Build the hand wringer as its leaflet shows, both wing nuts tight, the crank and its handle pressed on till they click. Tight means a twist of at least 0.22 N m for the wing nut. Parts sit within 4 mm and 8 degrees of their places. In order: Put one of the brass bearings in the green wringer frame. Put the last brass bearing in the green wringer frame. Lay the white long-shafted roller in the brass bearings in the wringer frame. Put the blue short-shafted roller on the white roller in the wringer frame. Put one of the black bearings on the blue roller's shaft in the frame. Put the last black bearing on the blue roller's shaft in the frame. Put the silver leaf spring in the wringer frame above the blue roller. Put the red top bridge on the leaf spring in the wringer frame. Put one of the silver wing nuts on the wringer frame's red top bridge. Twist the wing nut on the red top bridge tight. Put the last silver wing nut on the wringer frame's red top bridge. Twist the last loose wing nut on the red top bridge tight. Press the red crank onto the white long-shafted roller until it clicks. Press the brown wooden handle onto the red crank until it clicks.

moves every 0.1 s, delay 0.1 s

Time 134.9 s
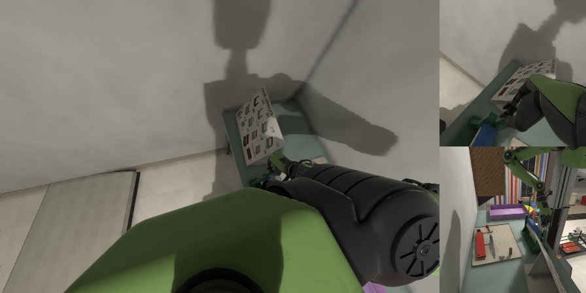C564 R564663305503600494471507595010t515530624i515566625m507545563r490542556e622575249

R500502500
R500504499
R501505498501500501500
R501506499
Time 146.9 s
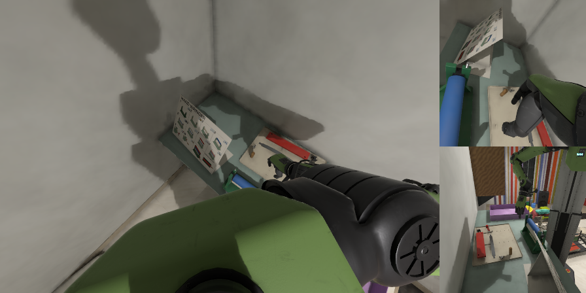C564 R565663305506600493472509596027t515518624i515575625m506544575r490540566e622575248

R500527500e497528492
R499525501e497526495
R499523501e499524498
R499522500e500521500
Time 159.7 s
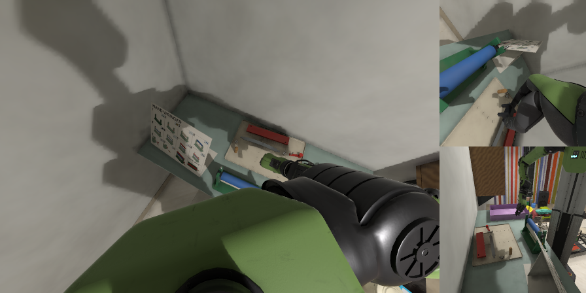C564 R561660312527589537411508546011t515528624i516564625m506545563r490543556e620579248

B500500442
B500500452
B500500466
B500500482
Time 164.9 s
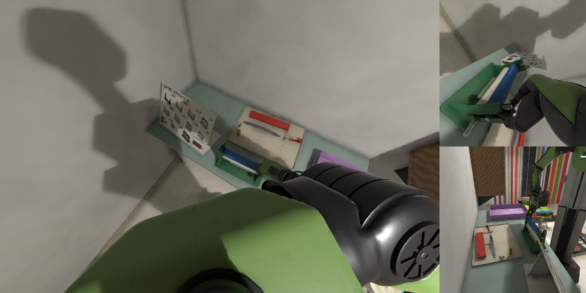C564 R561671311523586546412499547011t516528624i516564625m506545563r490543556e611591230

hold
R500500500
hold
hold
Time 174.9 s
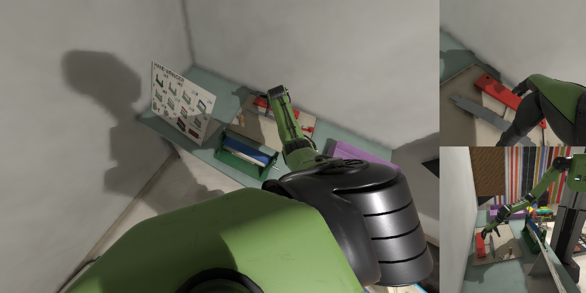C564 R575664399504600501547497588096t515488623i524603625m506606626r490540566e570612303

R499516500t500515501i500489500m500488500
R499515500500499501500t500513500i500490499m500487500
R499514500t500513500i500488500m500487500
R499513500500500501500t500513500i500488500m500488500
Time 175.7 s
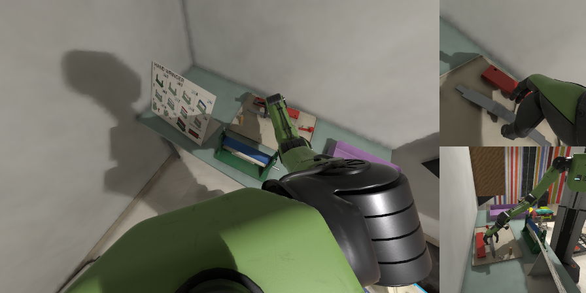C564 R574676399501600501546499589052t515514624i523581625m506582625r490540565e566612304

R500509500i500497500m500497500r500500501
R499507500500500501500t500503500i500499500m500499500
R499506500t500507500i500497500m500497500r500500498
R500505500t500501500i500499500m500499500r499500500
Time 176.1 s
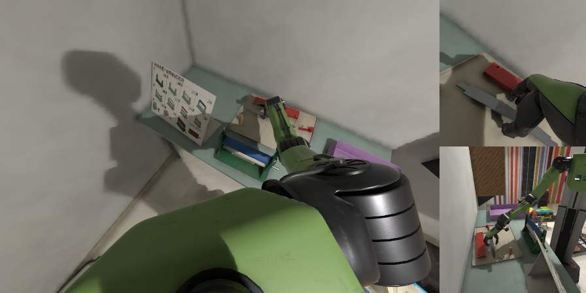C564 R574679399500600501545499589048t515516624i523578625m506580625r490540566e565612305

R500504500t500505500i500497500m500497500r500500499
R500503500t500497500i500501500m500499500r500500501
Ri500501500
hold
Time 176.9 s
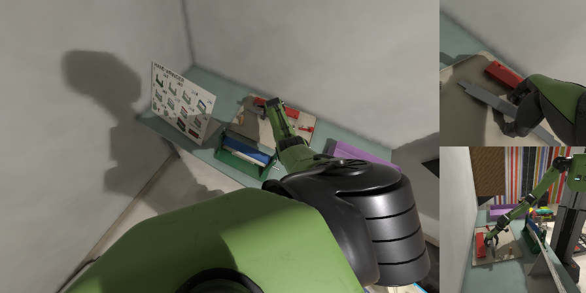C564 R574681399500600501545499589046t515517624i523577625m506577625r490540566e564612306

Rt500505500i500495500m500495500
Rt500504500i500495500m500495500
Rt500504500i500495500m500495500
Rt500504500i500495500m501495500
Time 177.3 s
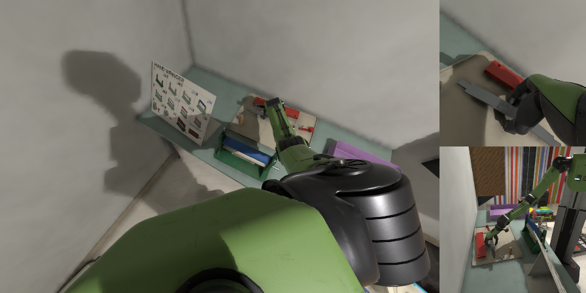C564 R574681399500600501545499589032t515523624i523570625m506570625r490540566e564612306

Rt500504500i500495500m501495500
Rt500505500i500495500m500495500
Rt500505500i500495500m500495500
Rt500505500i500495500m500498500
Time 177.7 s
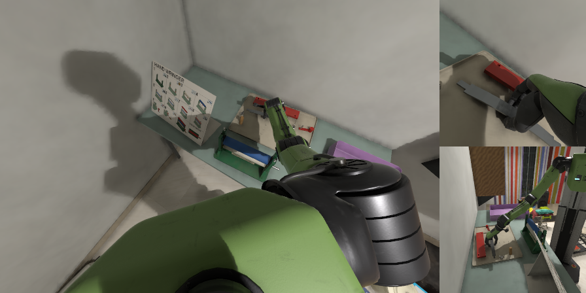C564 R574681399500600501545499589022t515527625i524564626m506564625r490540566e564612306

Rt500505499i500498499m500498499
Rt501514496i499494498m499494497r500500498
Rt502522492i498490496m499490495r500500497
Rt502522492i498489496r500500497
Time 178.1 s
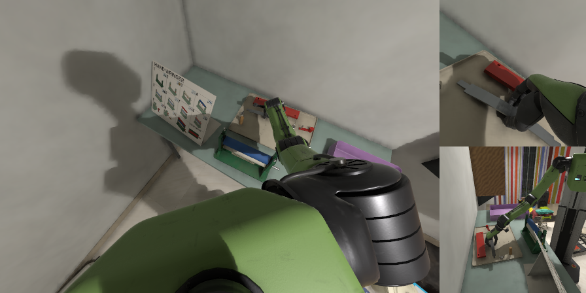C564 R574681399500600501545499589017t515530624i524563625m506562625r490540565e564612306

Rt501516494i499489496m500493497r500500497
Rt500506498i499493498m500496499r500500497
Rt500504499i499493498m500495499r500500497
Rt500506498m500495498r500501497
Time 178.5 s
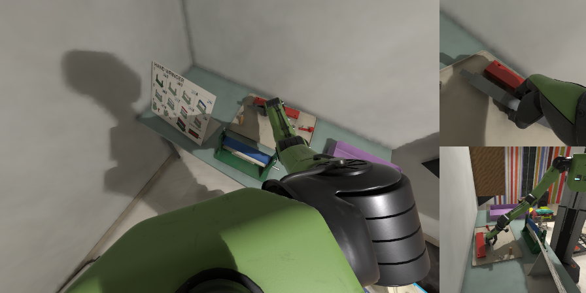C564 R574681399500600501545499589000t516544620i522554623m506554622r490540561e564612306

Rt501508498m500494498r500501497
Rt501509497
Ri499494499m499494498r500501498
Rt500509497i499493498m499493497
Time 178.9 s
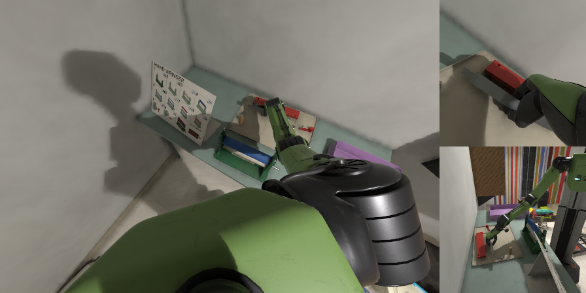C564 R574681399500600501545499589000t516544621i522553623m506552622r490541557e564612306

R500498499i499492498r500501499
Rt501511496m500493496r500501499
R500499500t502514494m500494497
Ri499494498m499495498
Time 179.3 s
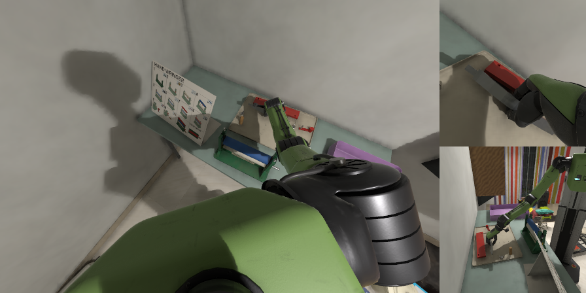C564 R574681399500600501545499589000t516543622i523552624m506551622r490543556e565612305

Ri500504500m499507502
Ri500504500m499505500
Ri499505500m499505500
Ri499505500m499505500
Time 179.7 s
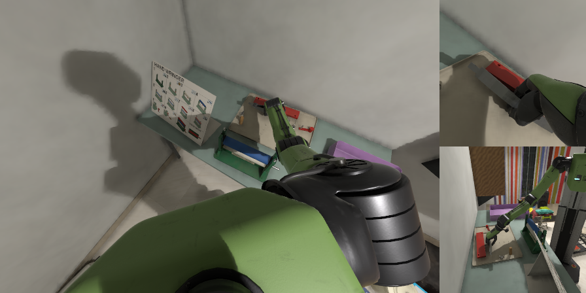C564 R574681399500600501545499589000t516549620i523558625m505556623r490543556e564612306

Ri498505500m499506501
Ri499505500m500506501
Rt501505498i500504500m500507501
Ri502504500m500507501
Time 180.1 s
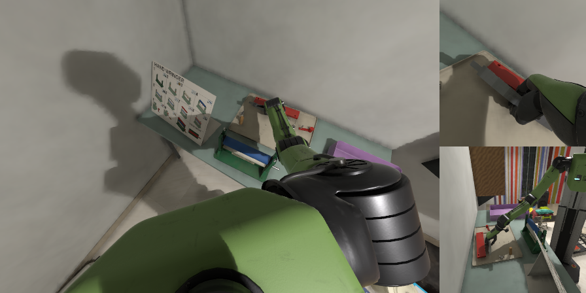C564 R574681399500600501545499589000t517554617i521566625m504563624r490543556e564612306

Ri503504500m500507501
hold
hold
hold
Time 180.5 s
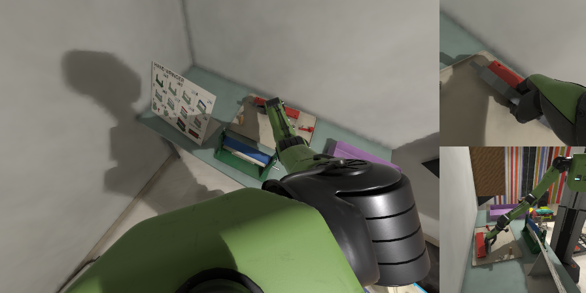C564 R574681399500600501545499589000t517556617i524571625m504571625r490543556e564612306

Ri500505500m500505500
Rt500501500i500502500m500501500
Rt500499500i500499500
Rt500498500i500499500m500499500
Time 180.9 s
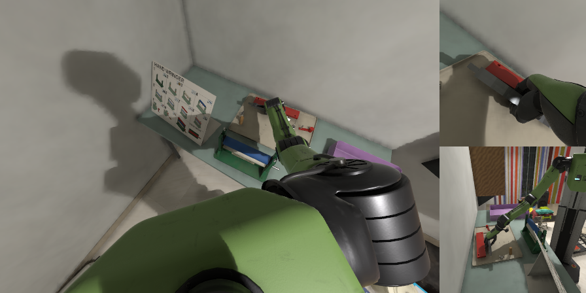C564 R574681399500600501545499589004t517556617i525575625m504574625r490543556e564612306

Rt500497500i500501500m500502500
Rt500497500i500504500m500504500
Rt499475505i499508500m501507500r500498504
Rt499466505i499508500m501504500r500499505
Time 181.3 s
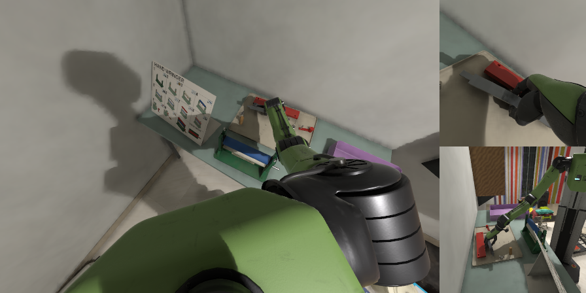C564 R574681399500600501545499589012t517549619i525577625m504576625r490543556e564612306

Rt499464503i499504500m502501500r500499505
Rt499486502i500498500r500499506
Rt499499501i500494500r500499505
Rt500505501i500493500
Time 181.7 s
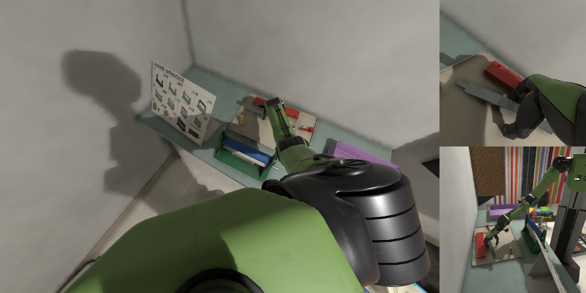C564 R574681399500600501545499589050t515515624i524581625m506579625r490541563e564612306

Rt500503500i500495500r500500502
Ri500497500m500498500
Ri500498500m500499500
Ri500498500
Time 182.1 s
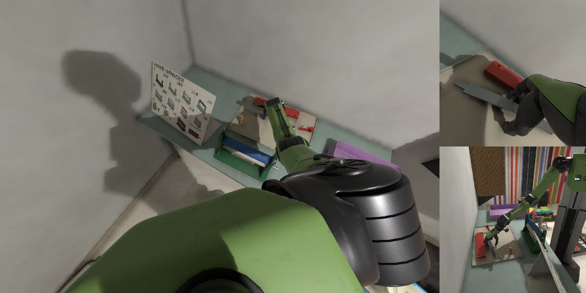C564 R574681399500600501545499589042t515519624i524575625m507578625r490541566e565612306

hold
hold
Rm500497500
hold
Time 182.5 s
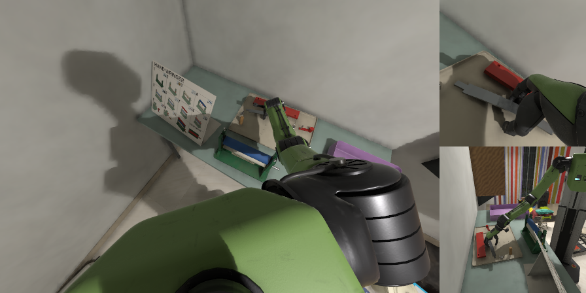C564 R574681399500600501545499589042t515519624i524575625m507578625r490541566e565612306

Rm500497500
hold
hold
R501500501498496497500
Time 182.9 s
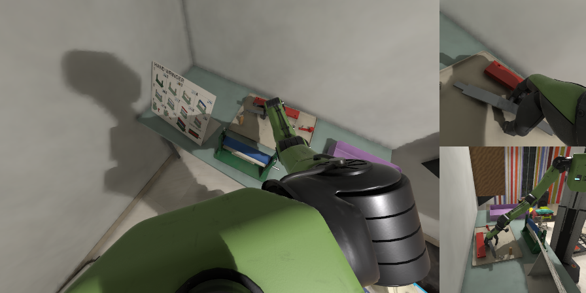C564 R574681399500600501545499589040t515519624i524574625m507575625r490541566e565612306

R502499503497493495500m500498500
R503498504497492495500m500499500
R503498503497493495500
R502498502498495497500m500501500
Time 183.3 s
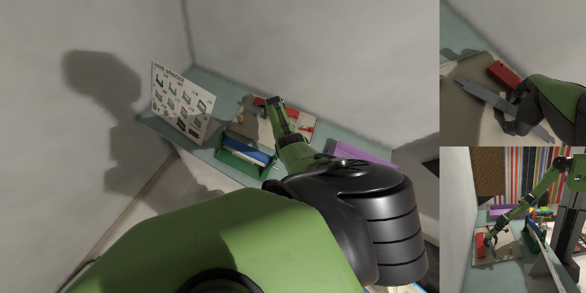C564 R575681400507600497536500593039t515519624i524574625m507574625r490541566e564610308

R501499501
hold
hold
Rt500504500i500496500m500496500
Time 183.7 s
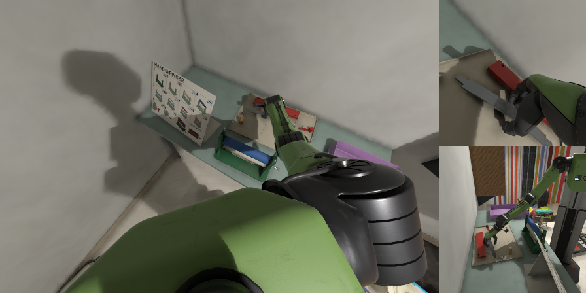C564 R576680401509600496533501594040t515519624i524574625m507574625r490541566e563609309

Rt500505500i500495500m500495500
R500499500500500500500i500495500m500495500
Rt500504500i500495500m500495500
Rt500504500i500495500m500495500
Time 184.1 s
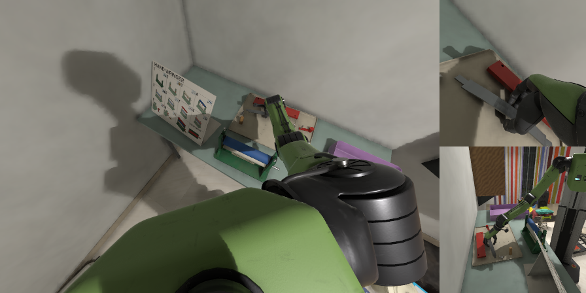C564 R576680401509600496533500594030t515524624i524568625m507569625r490541566e563609309

Rt500504500i500495500m500495500
Rt500504500i500494500m500495500
Rt500504500i499500500m500494500
Rt500504499i499497499m500498499
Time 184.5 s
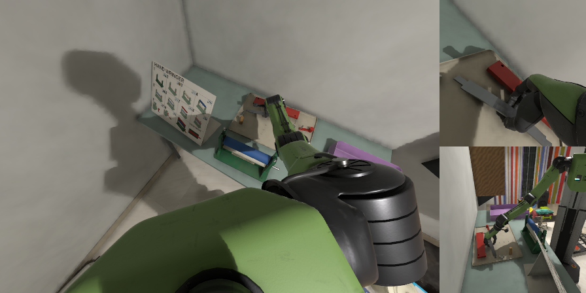C564 R576680401509600496533500594022t515527625i524563626m507564626r490541566e563609309

Rt501513496i499493498m499495497r500500497
Rt502521493i499489496m499491495
Rt502522492i499489496m499490495r500500497
Rt502522492i498488496m500489495r500500497
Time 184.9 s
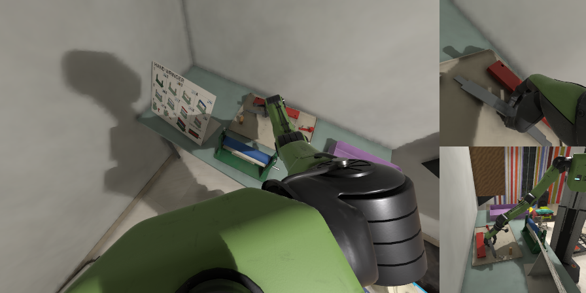C564 R576680401509600496533501594019t515529624i524563625m506563625r490541563e563609309

Rt502522493m500489496
Rr500500497
Rr500500497
hold
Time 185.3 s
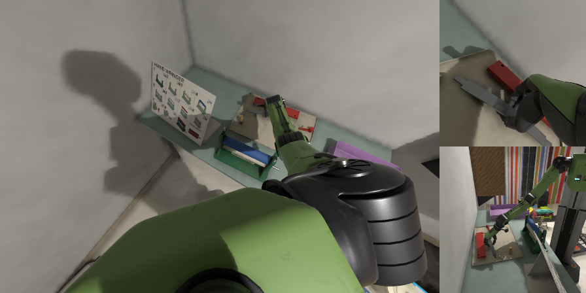C564 R576680401509600496533500594019t515529624i524562625m507563625r490541560e563610309

Rr500501497
hold
hold
Rr500501499
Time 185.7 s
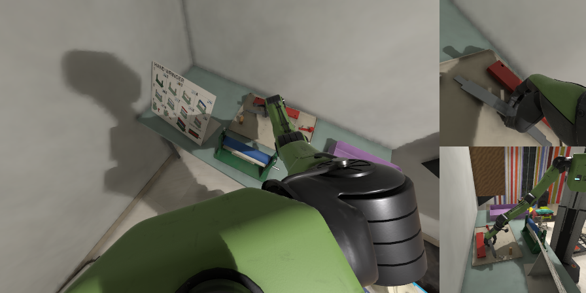C564 R576680401509600496533500594019t515529624i524562625m507563625r490542557e563610309

hold
hold
R500498500
R500494500e500495499
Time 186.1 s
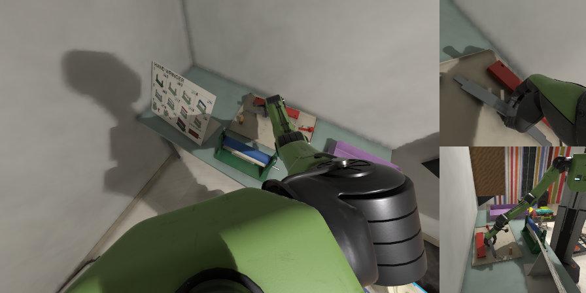C564 R576680401509600496533501594019t515529624i524562625m507563625r490542556e563610309

R500487500e500488499
R499480500e501483499
R499475499e502482497
R500474499e502481497
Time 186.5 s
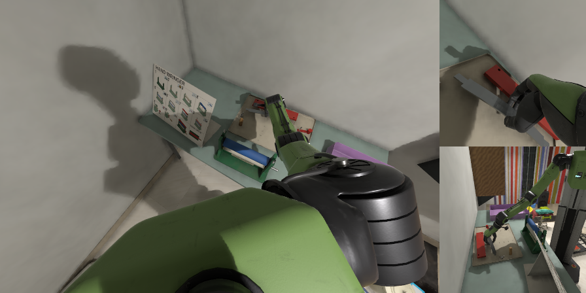C564 R576679401509600496534500594019t515529624i524562625m507563625r490542556e564611309

R501476500e501480499
R500478500e500480500
R500479500e500480500
R499479500e500480500
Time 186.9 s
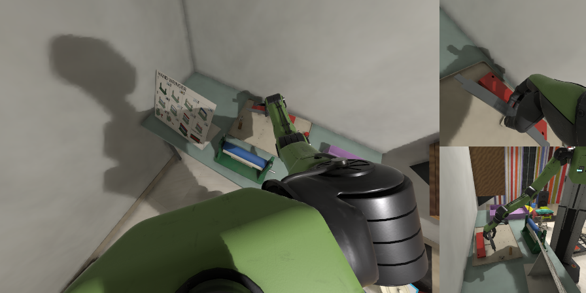C564 R576678401509600497534500594019t515529624i524562625m507563625r490542556e564611308

R499479500e500480500
R500479500e500480500
R500479500e500480499
R500480500e500480500
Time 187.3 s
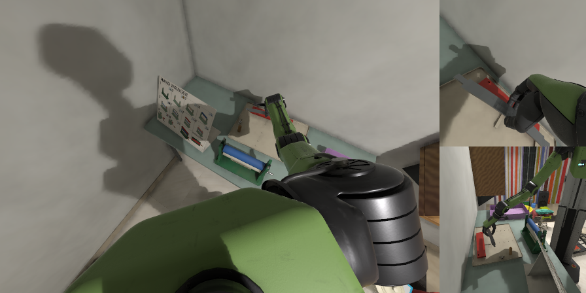C564 R576678401509600497534500594019t515529624i524562625m507563625r490542556e564611308

R500479499e500480499
R500478499e501479499
R500479500e500478500
R500484500e498478502
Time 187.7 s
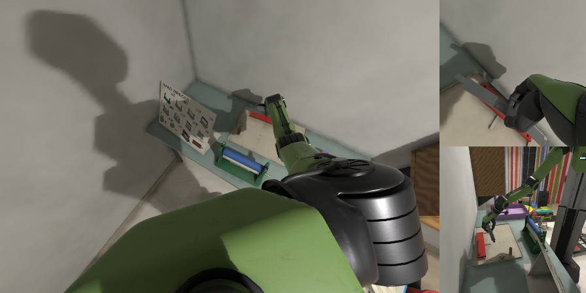C564 R576679401509600497534500594019t515529624i524562625m507563625r490542556e564611308

R499491500e498486502
hold
hold
hold
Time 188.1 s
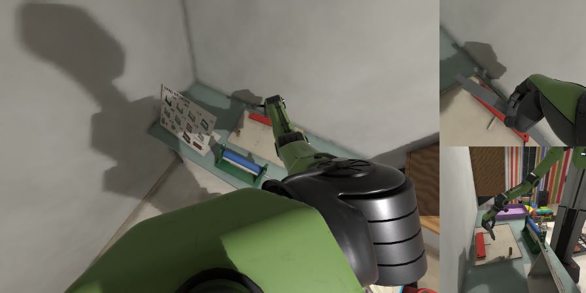C564 R576680401509600496533501594019t515529624i524562625m507563625r490542556e563610309

hold
hold
Rt501522492i499489497r500501500 B502500508
R500499500 B505500523
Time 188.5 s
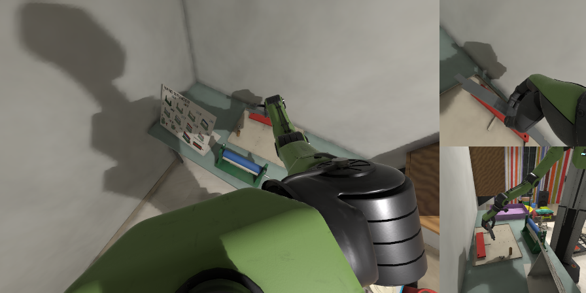C564 R576680401509600496533501594019t515529624i524562625m507563625r490542556e564610309

B508500540
R497499502 B511501554
R497499502 B513501563
B514501566
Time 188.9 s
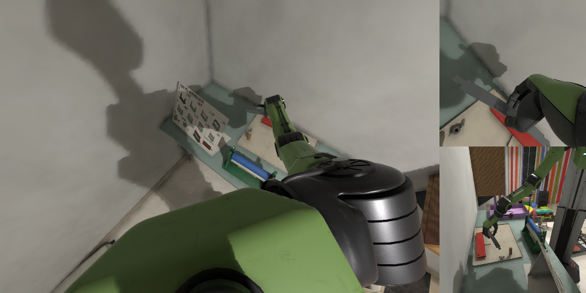C564 R575680401508600497533501594019t515529624i524562626m507563626r490543556e565610307

B514501564
R500498499 B513501558
B510501547
B507500533
